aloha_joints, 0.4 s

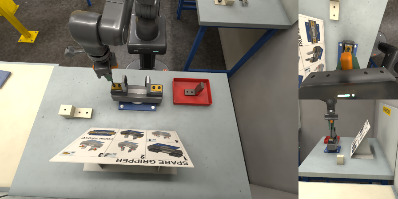R joints 10 27 82 0 71 70, 520 -147 223, 0 0 -100, -98 -18 0, 17. Torso joints 486. Camera 830 10 719, -39 1 -92, -1 100 2
[0.172, 0.476, 1.427, -0.002, 1.236, 1.214, 0.15, 0.486]

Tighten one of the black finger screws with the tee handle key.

[0.175, 0.477, 1.430, 0.002, 1.237, 2.176, 0.00, 0.486]
